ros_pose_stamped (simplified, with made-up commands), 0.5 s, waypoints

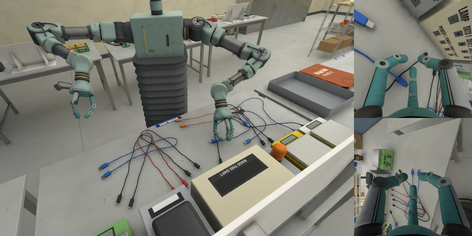R 503 -335 223, 74 0 -67, -67 0 -74, 27, tips 0 -21 146, 19 11 147, -18 11 147. L 527 315 60, 72 8 -69, 68 7 73, 27, tips 0 21 147, 19 -11 147, -18 -11 147. Base. Camera 1102 92 670, -77 -1 -63, 2 100 -4
right_pose: {position: {x: 0.5027, y: -0.3348, z: 0.2233}, orientation: {x: -0.647, y: 0.646, z: -0.287, w: 0.286}}
right_gripper: {position: 0.0269}
right_thumb: {thumb_x: 0.0000, thumb_y: -0.0214, thumb_z: 0.1463}
right_index: {index_x: 0.0186, index_y: 0.0108, index_z: 0.1468}
right_middle: {middle_x: -0.0184, middle_y: 0.0109, middle_z: 0.1468}
left_pose: {position: {x: 0.5266, y: 0.3152, z: 0.0605}, orientation: {x: 0.616, y: 0.682, z: 0.294, w: 0.264}}
left_gripper: {position: 0.0266}
left_thumb: {thumb_x: 0.0000, thumb_y: 0.0211, thumb_z: 0.1466}
left_index: {index_x: 0.0187, index_y: -0.0108, index_z: 0.1467}
left_middle: {middle_x: -0.0183, middle_y: -0.0107, middle_z: 0.1465}
base: {forward: 0.0000, left: 0.0000, turn_left: 0.000}

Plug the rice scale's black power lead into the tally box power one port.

right_pose: {position: {x: 0.5024, y: -0.3345, z: 0.2235}, orientation: {x: -0.647, y: 0.646, z: -0.287, w: 0.286}}
left_pose: {position: {x: 0.5594, y: 0.2764, z: 0.0596}, orientation: {x: 0.661, y: 0.645, z: 0.268, w: 0.274}}
left_gripper: {position: 0.0267}
left_thumb: {thumb_x: 0.0000, thumb_y: 0.0213, thumb_z: 0.1467}
left_index: {index_x: 0.0189, index_y: -0.0106, index_z: 0.1469}
left_middle: {middle_x: -0.0186, middle_y: -0.0101, middle_z: 0.1466}
base: {forward: 0.0001, left: -0.0001, turn_left: 0.000}
